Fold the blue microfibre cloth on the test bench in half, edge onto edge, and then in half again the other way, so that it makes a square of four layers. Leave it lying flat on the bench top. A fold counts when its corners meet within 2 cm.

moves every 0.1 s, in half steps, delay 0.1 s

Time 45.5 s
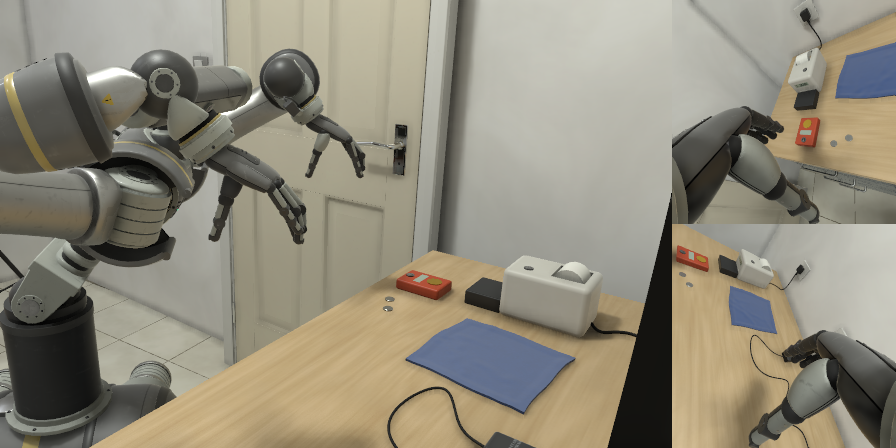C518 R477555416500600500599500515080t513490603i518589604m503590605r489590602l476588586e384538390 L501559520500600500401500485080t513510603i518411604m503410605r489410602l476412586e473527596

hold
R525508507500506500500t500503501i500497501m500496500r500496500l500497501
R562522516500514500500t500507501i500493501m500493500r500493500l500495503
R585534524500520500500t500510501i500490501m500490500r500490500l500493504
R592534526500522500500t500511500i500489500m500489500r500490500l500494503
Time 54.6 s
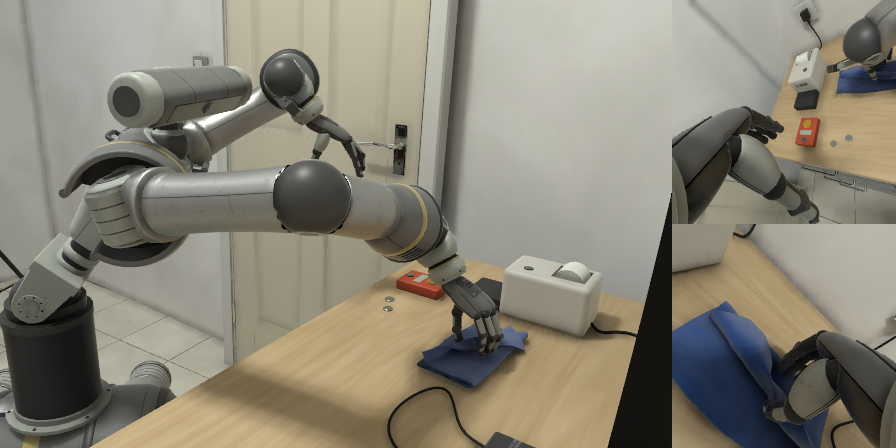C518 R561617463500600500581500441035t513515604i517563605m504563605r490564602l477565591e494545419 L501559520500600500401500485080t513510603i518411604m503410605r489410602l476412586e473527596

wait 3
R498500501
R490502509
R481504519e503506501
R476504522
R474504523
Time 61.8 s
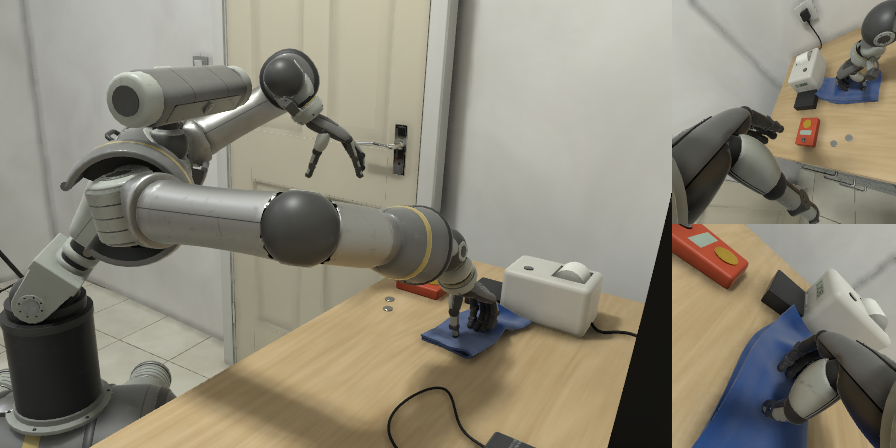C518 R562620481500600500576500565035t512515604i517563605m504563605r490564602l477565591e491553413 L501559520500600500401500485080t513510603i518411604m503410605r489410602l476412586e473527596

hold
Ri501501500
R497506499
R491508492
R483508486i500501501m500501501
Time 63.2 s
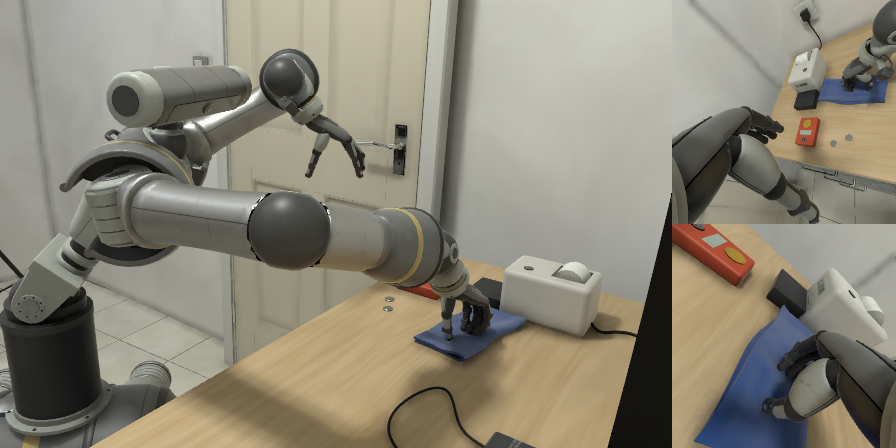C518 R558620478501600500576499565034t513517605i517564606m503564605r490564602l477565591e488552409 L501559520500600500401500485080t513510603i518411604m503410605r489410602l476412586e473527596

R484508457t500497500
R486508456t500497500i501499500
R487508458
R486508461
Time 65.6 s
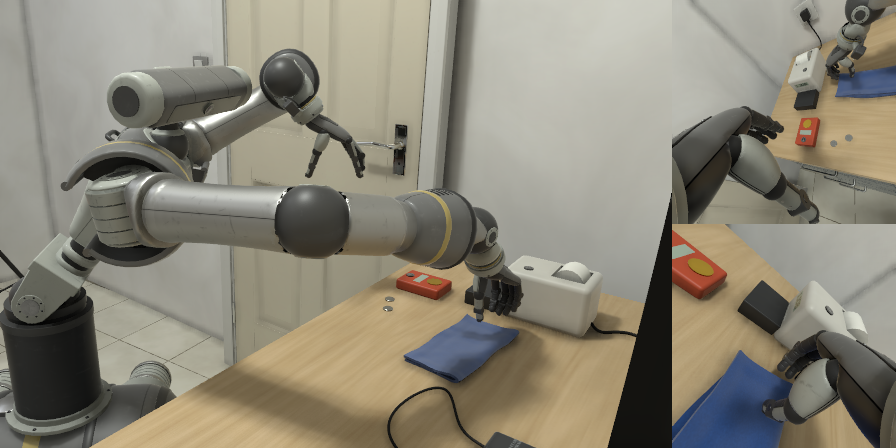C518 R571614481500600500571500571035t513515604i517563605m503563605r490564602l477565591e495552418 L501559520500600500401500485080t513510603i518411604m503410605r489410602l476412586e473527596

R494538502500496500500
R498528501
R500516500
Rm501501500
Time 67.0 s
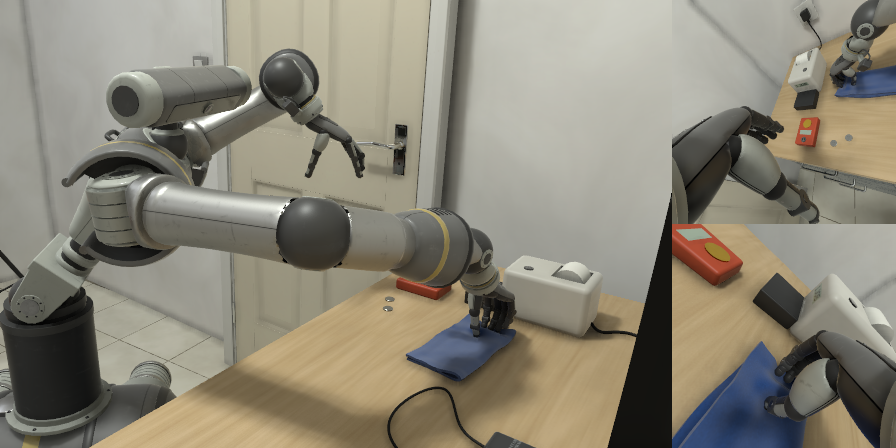C518 R570620482501600500568499573023t512520605i517555606m503556605r490555602l476555592e495556418 L501559520500600500401500485080t513510603i518411604m503410605r489410602l476412586e473527596

Rt501506499m500495500r500495500l500495500
Rt500506500i500495500m500496501r500495500l500495500
Rt500507500i500495500m500496501r500495500l501495500
Ri500494500m500496500r500495500l501495500
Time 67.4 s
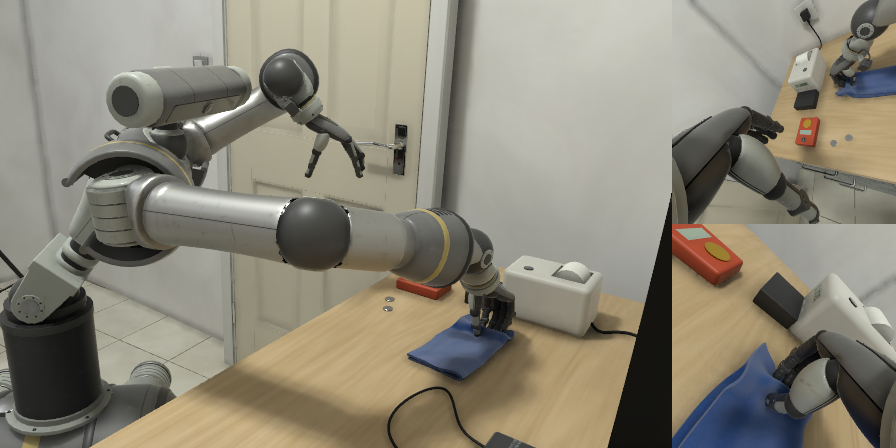C518 R570620482501600500568499573014t512523605i517550606m503550605r490550602l476549592e495556418 L501559520500600500401500485080t513510603i518411604m503410605r489410602l476412586e473527596

Rt500508500i500493500m500495500r500495500l500495500
Rt500503499i500492499m500494500r500494500l500495500
Ri500491498r500494500l500495500
Rm500494499r500494499l500496500
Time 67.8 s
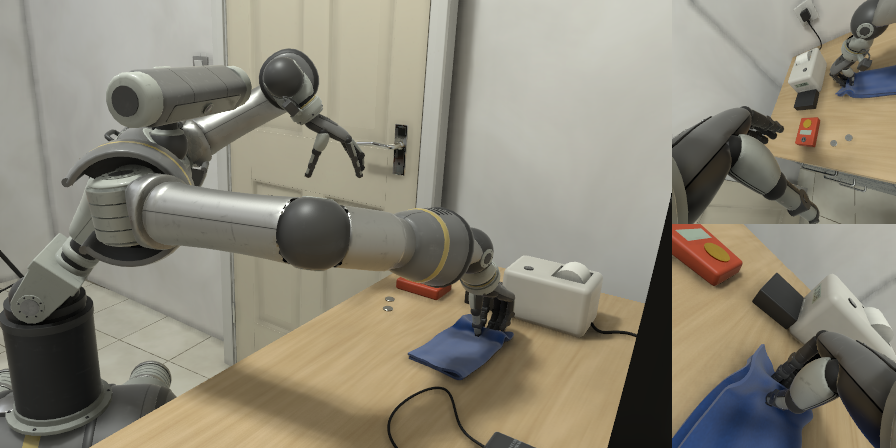C518 R570620482501600500568499573009t512524606i518545606m503546606r490544603l477543592e495556418 L501559520500600500401500485080t513510603i518411604m503410605r489410602l476412586e473527596

Rt501516496i499492497m500497498
Rt504534487i498484493m501493496
Rt507546474i497477487m501490493
Rt508547470i497475485m501489493
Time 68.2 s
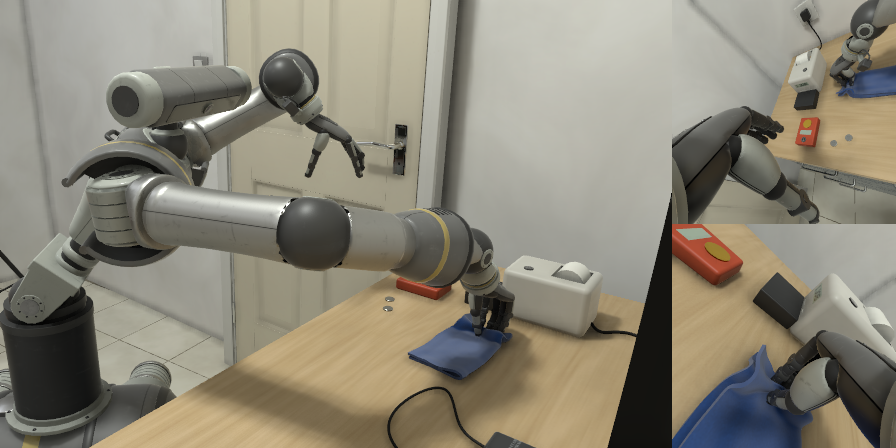C518 R570620482501600500568499573003t512526605i518542605m504544605r490539602l476540592e495556418 L501559520500600500401500485080t513510603i518411604m503410605r489410602l476412586e473527596

Ri497475485m500488493
hold
Rt508545470
Rr500499500
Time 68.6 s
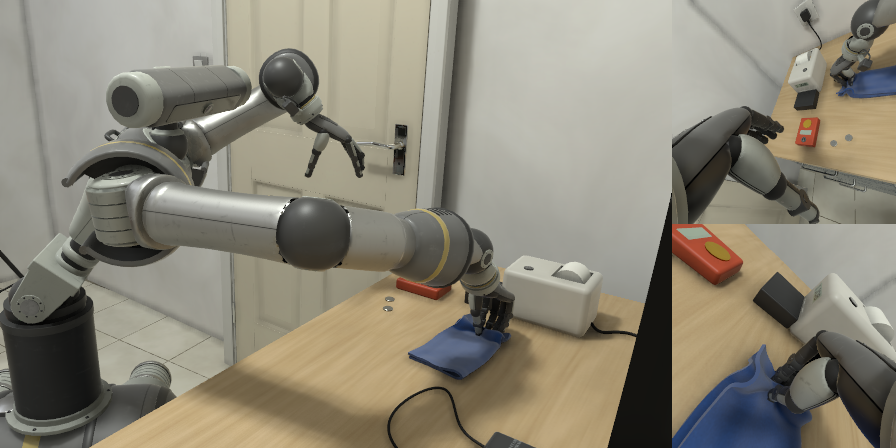C518 R570620482501600500568499573002t513528605i518542605m505544604r490539602l476540592e495556418 L501559520500600500401500485080t513510603i518411604m503410605r489410602l476412586e473527596

R497510497
R488492487504500499500
R478472476505500496500
R472458471506500494500
R472454471508500491500
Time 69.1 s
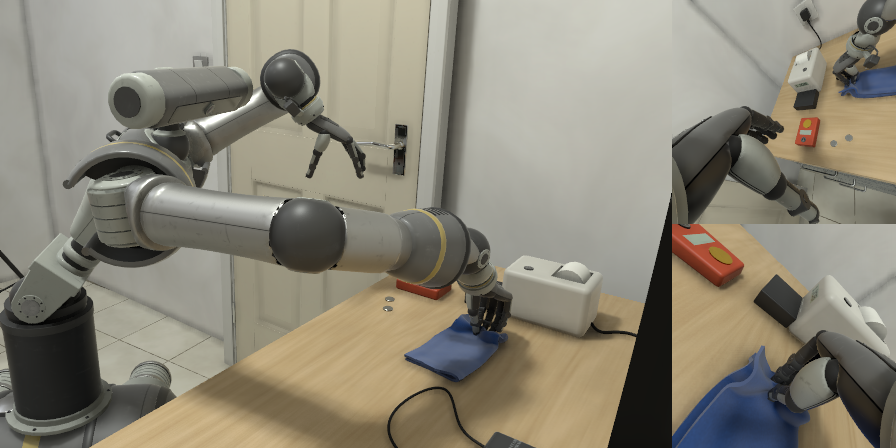C518 R567618479502600502569497573001t513529605i518542605m506544605r489539602l476540592e492555414 L501560520500600500401500485080t513510603i518411604m503410605r489410602l476412586e473527596

R469462468512500490500
R466474465515500489500e448512441
R465488463517500486500m498487493
R465502463516500484500
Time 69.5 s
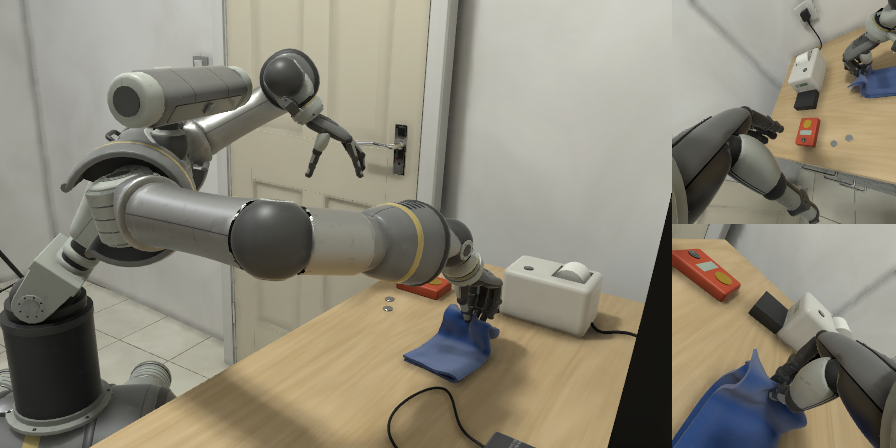C518 R561609472510599511568485572001t513529605i518542606m506544605r489539602l476540592e482554402 L501559520500600500401500485080t513510603i518411604m503410605r489410602l476412586e473527596

R470512470515500487500
R478518477512500490500
R490512488506500494500
hold
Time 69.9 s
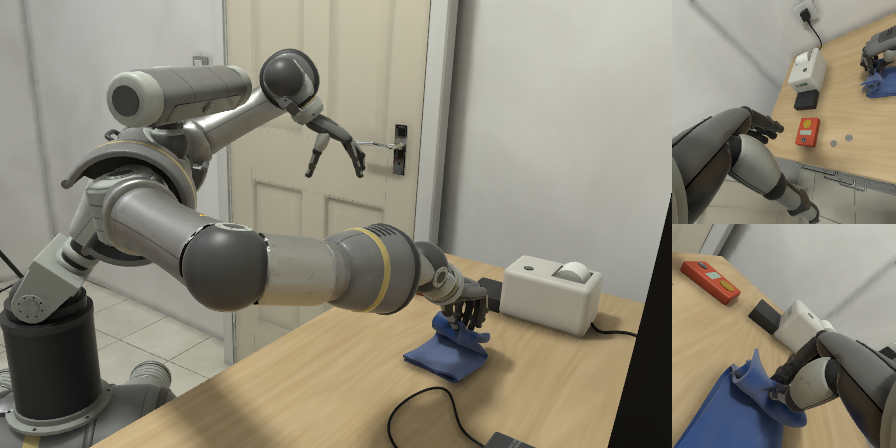C518 R555610466520596521566471569001t513530604i518543606m506545605r489539602l476540592e472558392 L501559520500600500401500485080t513510603i518411604m503410605r489410602l476412586e473527596

hold
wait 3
R501502502
hold
hold
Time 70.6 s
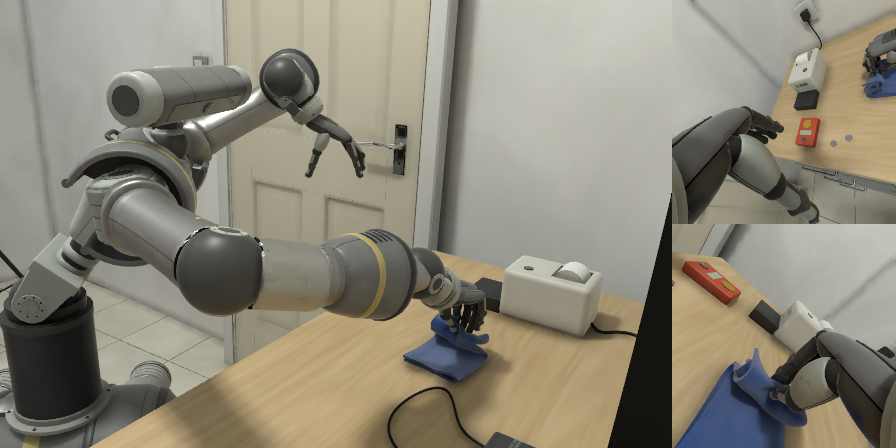C518 R554611465521595522566469569001t513530604i518543606m506545605r489539602l476540592e471558392 L501559520500600500401500485080t513510603i518411604m503410605r489410602l476412586e473527596

R500500500
R500490500
R500478500
R497476499
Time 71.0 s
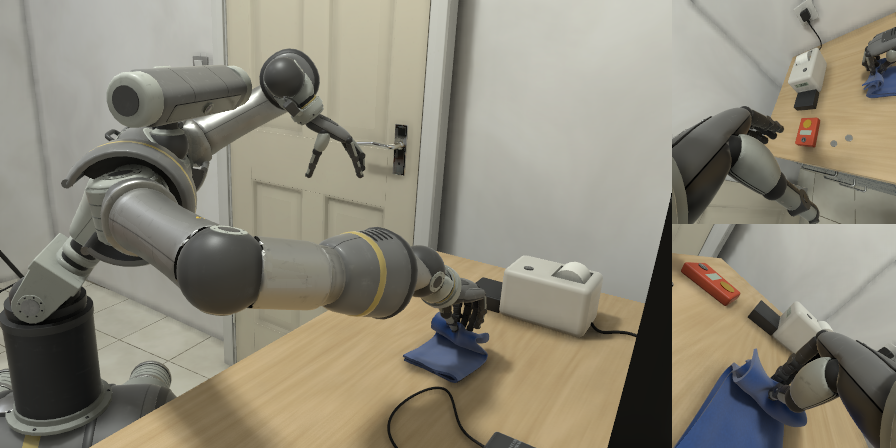C518 R555609466521595522565469569001t513530604i518543606m506545605r489539602l476540592e471558392 L501559520500600500401500485080t513510603i518411604m503410605r489410602l476412586e473527596

R494482494
R490498488502500499500
R487512485
R488518487502500499500
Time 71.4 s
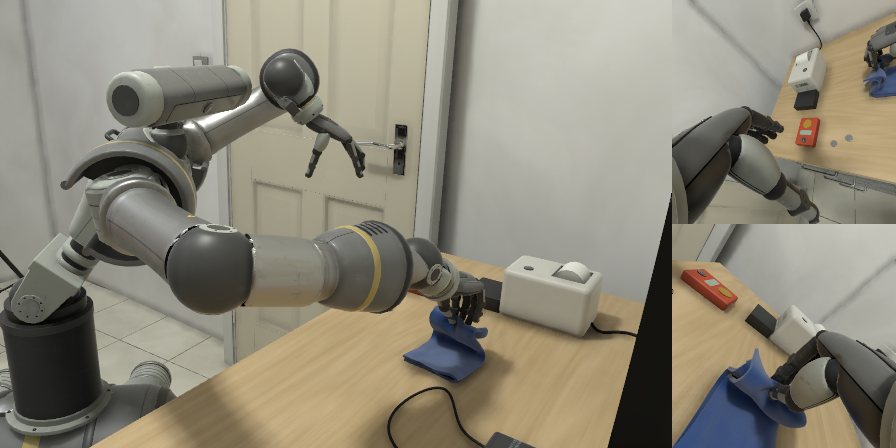C518 R553607464521595523566469569001t513530604i518543606m506545606r489539602l476540592e469557390 L501559520500600500401500485080t513510603i518411604m503410605r489410602l476412586e473527596

R488518489501500497500
R491512492
hold
hold
